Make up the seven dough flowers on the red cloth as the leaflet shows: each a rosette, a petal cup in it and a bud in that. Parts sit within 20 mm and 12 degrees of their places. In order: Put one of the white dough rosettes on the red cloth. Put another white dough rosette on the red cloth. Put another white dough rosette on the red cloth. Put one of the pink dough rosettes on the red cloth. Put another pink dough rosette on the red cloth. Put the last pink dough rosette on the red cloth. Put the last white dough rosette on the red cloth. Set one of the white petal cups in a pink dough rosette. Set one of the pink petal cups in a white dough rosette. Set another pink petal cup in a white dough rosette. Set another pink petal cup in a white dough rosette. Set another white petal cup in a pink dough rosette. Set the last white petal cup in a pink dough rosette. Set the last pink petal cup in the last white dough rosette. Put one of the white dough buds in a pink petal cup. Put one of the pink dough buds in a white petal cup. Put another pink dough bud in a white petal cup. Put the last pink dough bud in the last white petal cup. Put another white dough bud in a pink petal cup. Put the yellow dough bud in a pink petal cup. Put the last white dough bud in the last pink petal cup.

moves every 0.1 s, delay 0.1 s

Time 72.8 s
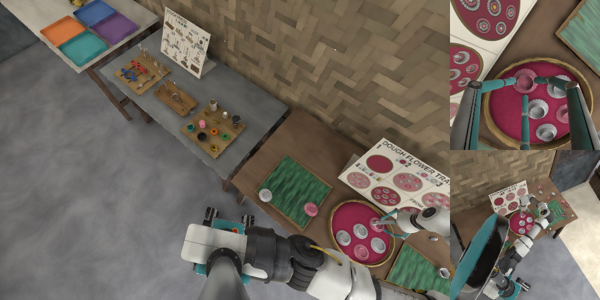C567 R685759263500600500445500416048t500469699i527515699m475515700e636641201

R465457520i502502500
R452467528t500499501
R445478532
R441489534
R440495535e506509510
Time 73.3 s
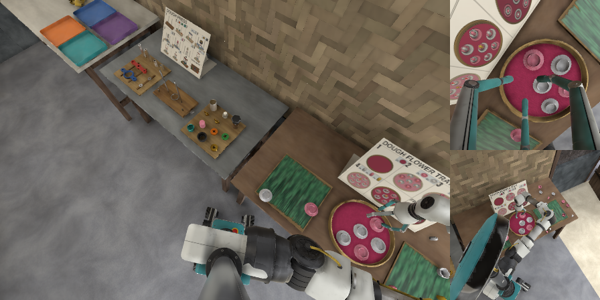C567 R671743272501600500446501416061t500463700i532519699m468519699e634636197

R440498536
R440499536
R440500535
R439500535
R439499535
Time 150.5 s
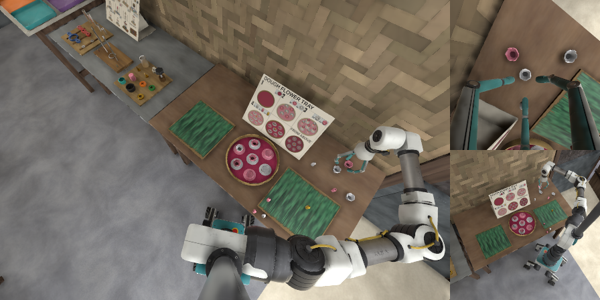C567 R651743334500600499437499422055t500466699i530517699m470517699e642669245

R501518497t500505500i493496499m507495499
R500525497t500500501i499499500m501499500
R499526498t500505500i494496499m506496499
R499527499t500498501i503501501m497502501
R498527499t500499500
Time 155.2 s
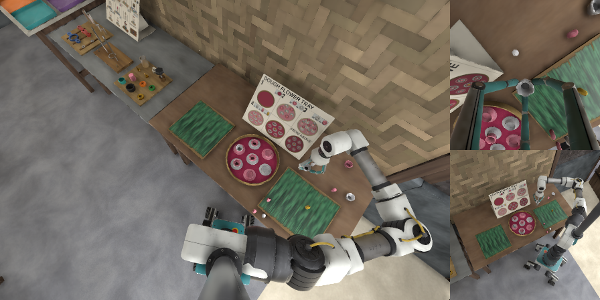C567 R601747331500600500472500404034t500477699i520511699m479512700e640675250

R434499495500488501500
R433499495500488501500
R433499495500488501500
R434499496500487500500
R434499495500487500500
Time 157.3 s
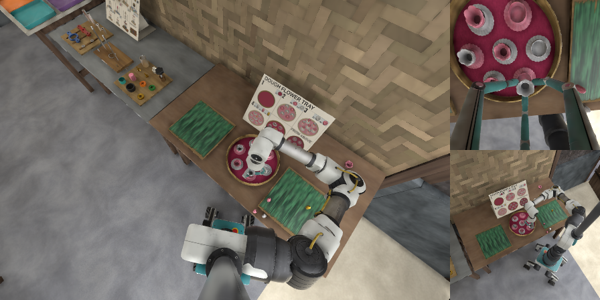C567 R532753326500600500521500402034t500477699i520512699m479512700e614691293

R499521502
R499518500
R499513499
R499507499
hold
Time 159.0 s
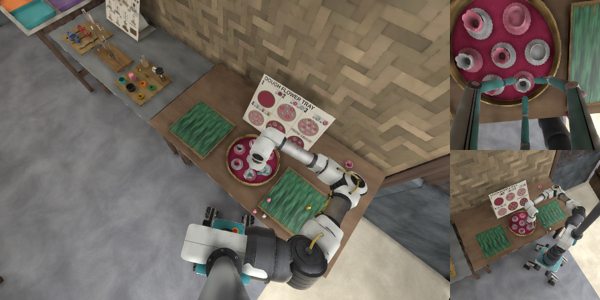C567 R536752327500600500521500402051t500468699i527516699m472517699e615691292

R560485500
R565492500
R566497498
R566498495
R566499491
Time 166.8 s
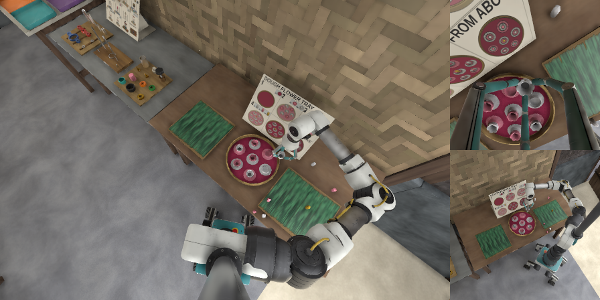C567 R571748350500600500473500404034t500478699i520512699m479512700e628681279

R464504520501507500500
R478509511501505500500
R489511504
R497509500
hold
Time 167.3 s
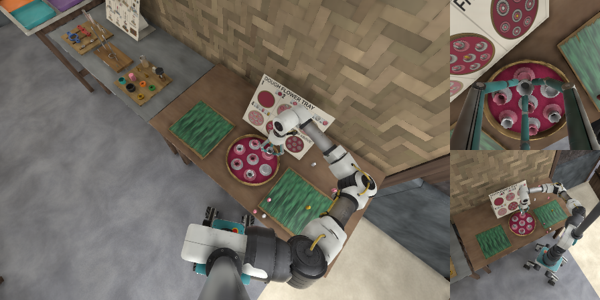C567 R560751356500600500466500406034t500478699i520512699m479512700e619685291

hold
hold
hold
R499507501
R499515502500501500500
R499522501
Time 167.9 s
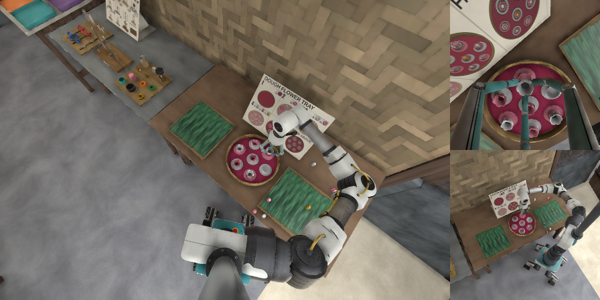C567 R560753357500600500466500406034t500478699i520512699m479512700e619686290

R499522500
R499518500500500500500
R499513499
R499507499
hold
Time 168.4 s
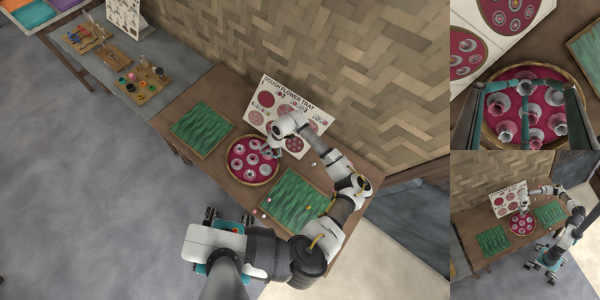C567 R560762357500600500465500406034t500478699i520512699m479512700e618689290

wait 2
Rt500505499i493497498m508496498
Rt500499500i500500501m500500501
Ri501500500m499500500
R499497499t500498500i501501500m499501500
R499491499t500498500i501501499m498501499
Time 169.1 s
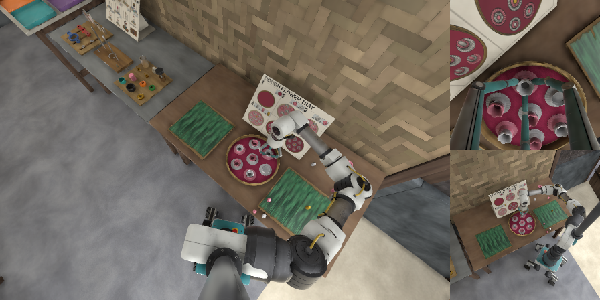C567 R560762357500600500465500406037t500476699i521513700m478513700e618689290

R500482499t500497500i502502500m498501500
R505471496t500492500i507504500m493504500
R512464491t500492500i507504500
R526466482
R539474474
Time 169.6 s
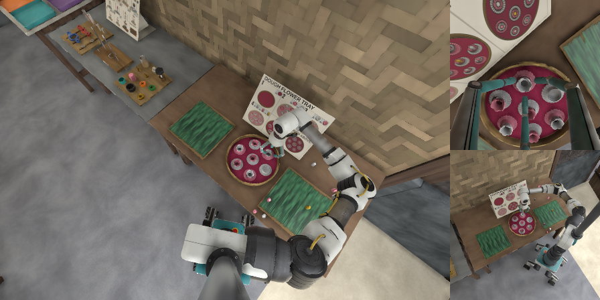C567 R562754356500600500465500406051t500468699i527516700m472516700e620686289

R549485468t500499500i501500500
R552493465
R553497465
R554498466
R556499470
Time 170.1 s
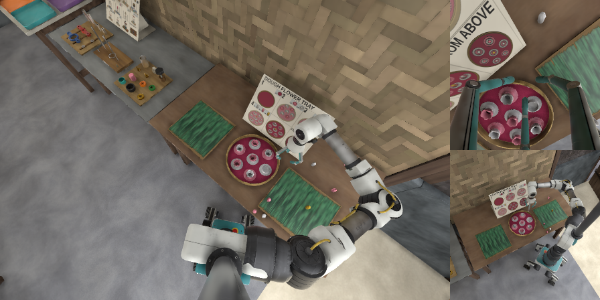C567 R581748344500600500465500406056t500466699i529517699m470517700e633680271

R557499473
R559499478
R561498483
R562498489
R563499494
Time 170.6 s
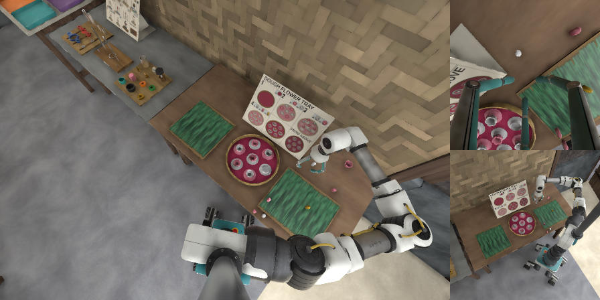C567 R606748333500600500465500406056t500466699i529517699m470517700e641672251

R563499499
R563499504
R562498508e501495501
R562498511
R562498513
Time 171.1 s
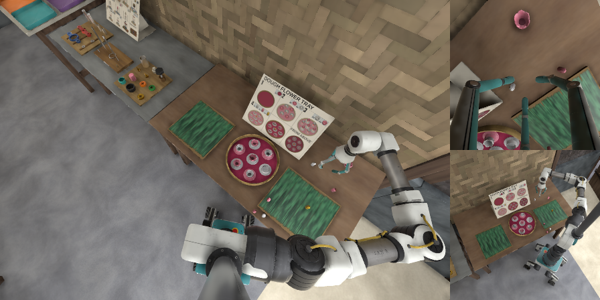C567 R634748333499600500465499406056t500466699i529517699m470517700e642669245

R561499513
R560500513
R557502512
R546508510
R533513506
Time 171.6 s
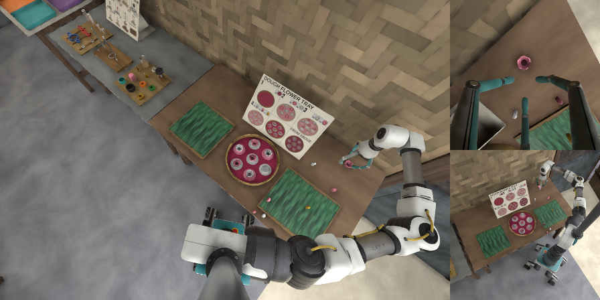C567 R661748339499600500465499406056t500466699i529517699m470517700e640669252

R518515503
R507514501
R501509500
hold
R498500499
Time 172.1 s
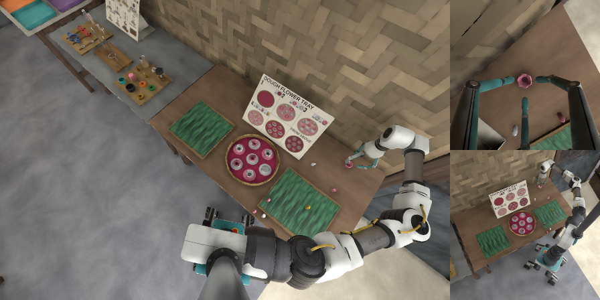C567 R669754341500600500465500406056t500466699i529517699m470517700e639672257

hold
hold
hold
R498506499t500502500i499499500m502499500
R497514499t500504499i495497499m506496498
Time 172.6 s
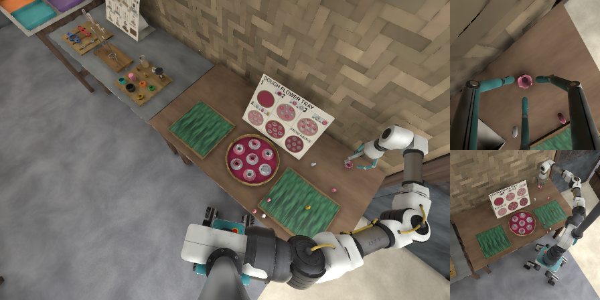C567 R669754341500600500465500406056t500466699i529517699m470517700e639672257

R497520498t500502500i499499500m501499500
R498520499
R499517499
R499514499
hold
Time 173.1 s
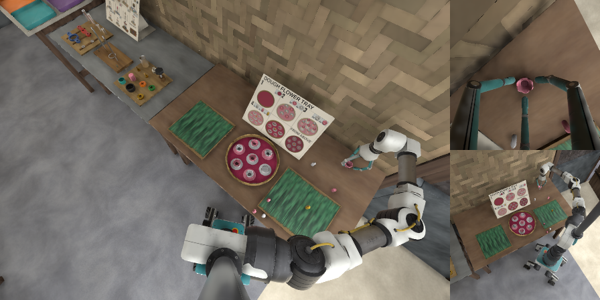C567 R669763341500600500465500406052t500468699i528516699m472516700e638675258

R499503499
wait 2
R498498499
hold
Rt500505500i496498500m505497500
hold
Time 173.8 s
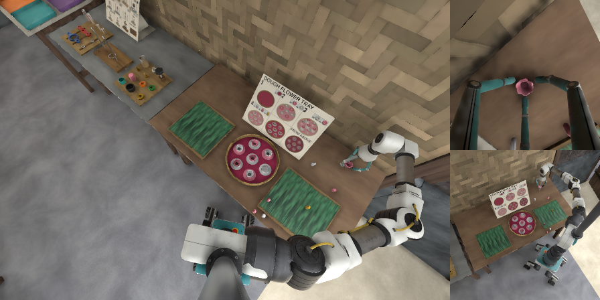C567 R669765341500600500465500406052t500468699i528516699m472516700e638676258

Rt500505500i496498500m505497500
Rt500505500i496498500m505497500
Ri496498500m505497500
Rt500505500i496498500m505497500
Rt500499500i500500501m501500499
Rt500504499i495497499m506497498
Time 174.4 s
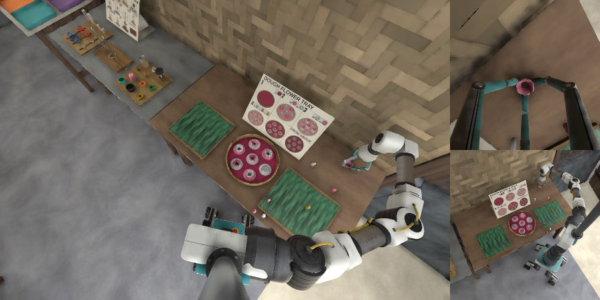C567 R669765341500600500465500406036t500476700i522513699m479512700e638676258

Rt500508498i490494497m511493496
Rt500512497i485491495m515491496
R499493499i486492495m514491495
R499484499t500510497i489493496m511493496
R499473499t500508498i492495497m508494497
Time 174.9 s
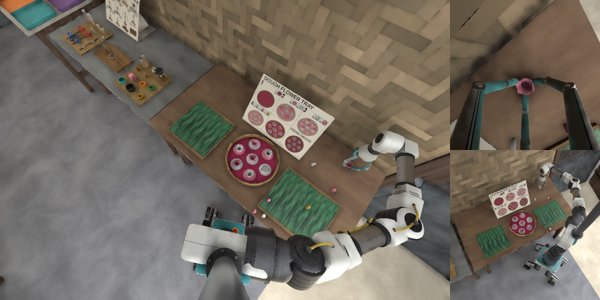C567 R669764341500600500465500406034t500476699i521512699m481511699e638676258

R498466499
R498470499
R498481499t500507498
hold
hold
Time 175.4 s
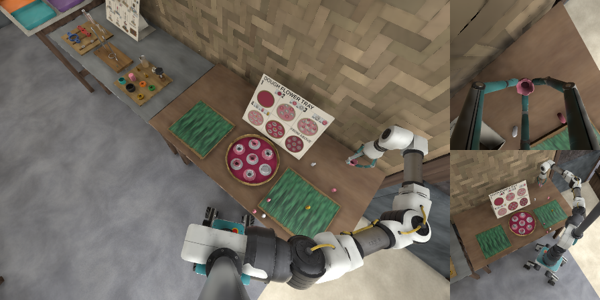C567 R669754341500600500465500406034t500476699i521513699m480512699e639672256

R499498499
hold
R498496499
R492489499500497500500
R483481498500494500500
R467480497500492500500
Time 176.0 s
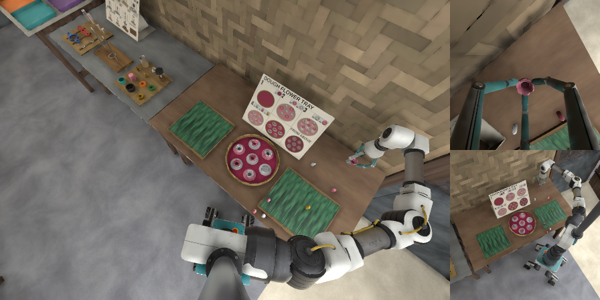C567 R668752341500600500467500406034t500476699i521512699m480512699e639671256

R453484497500492500500
R439491496500492500500i492493497m508493497
R432495495500492500500
R428497494500492501500
R428498494499492501500t500510497i490493497m510492497
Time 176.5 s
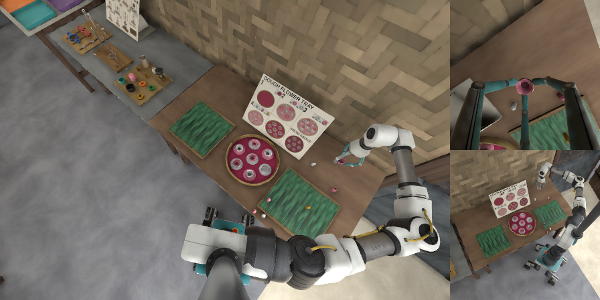C567 R646747340501600500479501402034t500476699i521512699m480511699e641669250

R428498495499492501500t500511497i489492497m512492496
R427499495499491501500t500510497i490493497m510492497
R427499495500491501500t500508498i493494498m508494498e497504510
R427499495500492501500m508493498
R428498495500492501500
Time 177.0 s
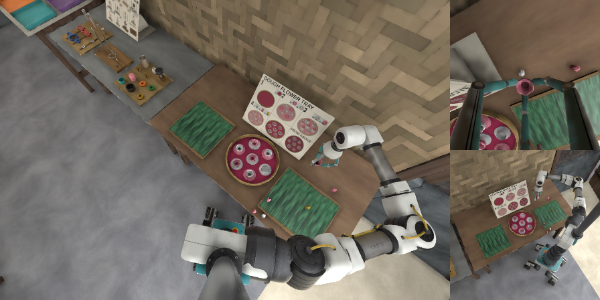C567 R615747338501600500491500400034t500476699i521512699m480511699e640671252

R428499495499492501500m508493497
R428499495500492500500
R428499495500492500500
R427498495500491501500
R428498495500491501500
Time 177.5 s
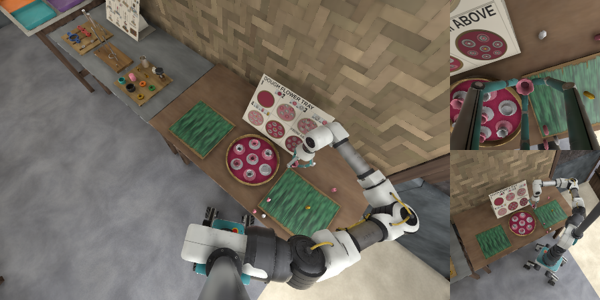C567 R585747336500600500503500400034t500476699i521512699m480511699e637676262

R431499495499492501500
R436500495499492500500e480512536
R447502496500492500500
R459505497500492500500
R475509498
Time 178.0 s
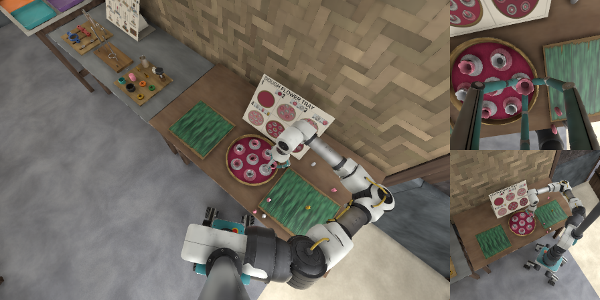C567 R558748334500600500516500401034t500476699i521512699m480511699e628682278

R488511498
R496509499
hold
hold
hold
